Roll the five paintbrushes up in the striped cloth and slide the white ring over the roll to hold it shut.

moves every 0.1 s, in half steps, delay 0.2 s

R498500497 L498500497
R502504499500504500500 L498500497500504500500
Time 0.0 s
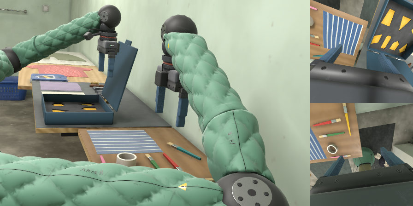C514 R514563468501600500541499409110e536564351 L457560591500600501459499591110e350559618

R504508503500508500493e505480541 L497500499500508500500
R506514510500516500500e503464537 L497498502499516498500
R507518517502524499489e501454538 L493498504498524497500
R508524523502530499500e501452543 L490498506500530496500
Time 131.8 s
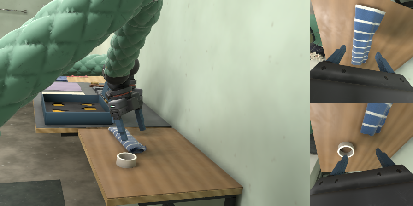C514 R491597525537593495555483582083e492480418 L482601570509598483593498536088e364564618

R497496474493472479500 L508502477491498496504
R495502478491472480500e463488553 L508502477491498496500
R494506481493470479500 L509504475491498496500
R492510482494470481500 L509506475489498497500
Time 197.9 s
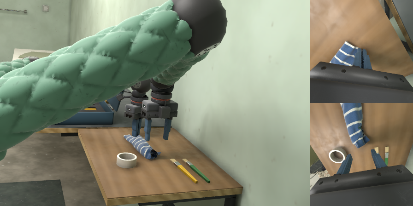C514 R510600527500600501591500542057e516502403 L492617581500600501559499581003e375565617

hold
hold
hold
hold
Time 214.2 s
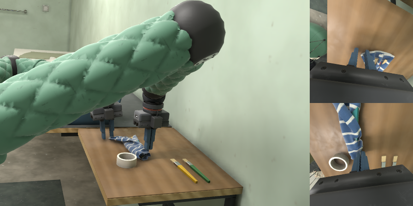C514 R504609529499600501588500548002e517506408 L466616565513599506591485540020e351567618

L499496498
L497488499502500499503
L495478498
L493470499500500500508
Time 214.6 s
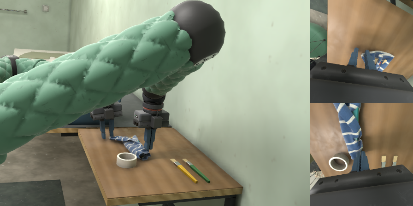C514 R504609529499600501588500548002e517506408 L466615565513599506591485540020e351567618

L499466503499502503500
L509466504497502504511
L526470506497504506500
L543472511498504508513
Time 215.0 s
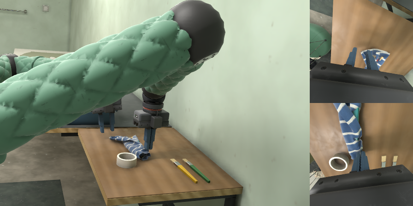C514 R504609529499600501588500548002e517506408 L465610566513599506591485539028e350565618

L554474511497506511500e534494499
Re491514546 L559476511497508511510e540492498
L555478508496506509500
L548480508498506508503
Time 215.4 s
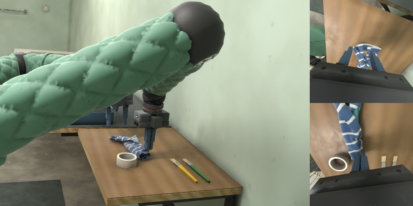C514 R504609529499600501588500548002e517507407 L473604569508600503593492537052e360562618

L533488507498504505500
L522492502499502503500
L509496500
hold
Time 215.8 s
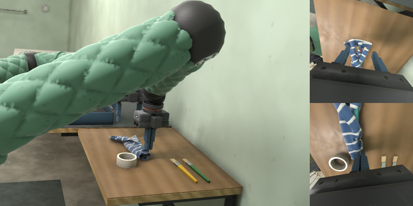C514 R504609529499600501588500548002e517506408 L484600571501600500595499533065e371560617

L498498497500500500500
L500500496
hold
hold
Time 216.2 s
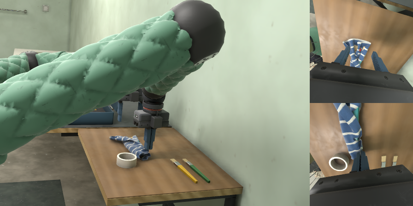C514 R504609529499600501588500548002e517506408 L484599571501600500595499532065e372560617

L506506499500500500503
L513512499500500500496
L522524499
L531532499500502500496
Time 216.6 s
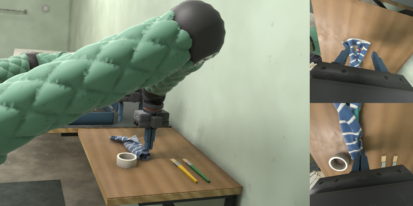C514 R504609529499600501588500548002e517506408 L485600571501600500595499532068e373560617

L536538498
L534538499500502500496e511518499
L527534499
L517524497502502499496
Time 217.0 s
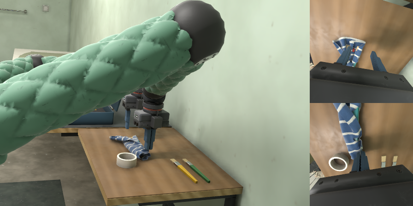C514 R504609529499600501588500548002e517506408 L492607572500600500595500531054e378563616

L508522498
L502518499
L502516499
L501514497
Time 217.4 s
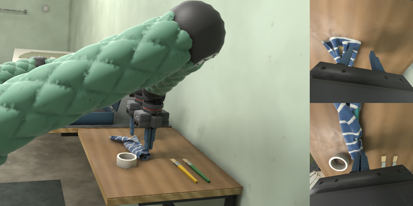C514 R504609529499600501588500548002e517506408 L495613572500600501595499530050e381564615

L500510496
L501506497
L501502497
hold
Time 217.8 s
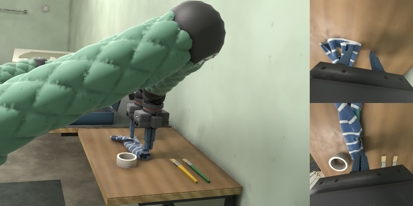C514 R504609529499600501588500548002e517506408 L496615572500600501595499530050e381565615

hold
hold
hold
hold
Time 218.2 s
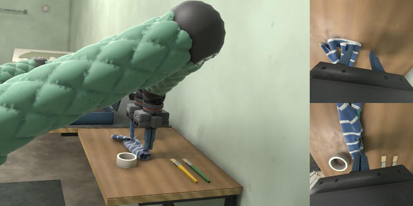C514 R504609529499600501588500548002e517506408 L496616572500600501595499530050e381565615

hold
hold
hold
hold
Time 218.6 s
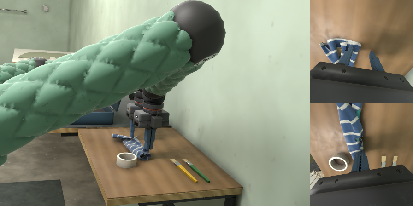C514 R504609529499600501588500548002e517506408 L496616572500600501595499530050e381565615

hold
hold
L498500497
L498502497
L499502498
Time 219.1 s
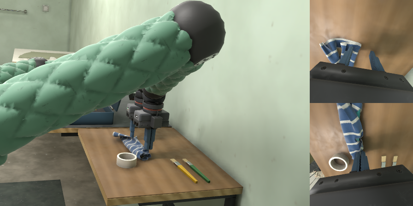C514 R504609529499600501588500548002e517506408 L496616572500600501595499530050e381565615

L499502498
R502502495 L498502501
R502504492 L497502504
R502504492 L497502506
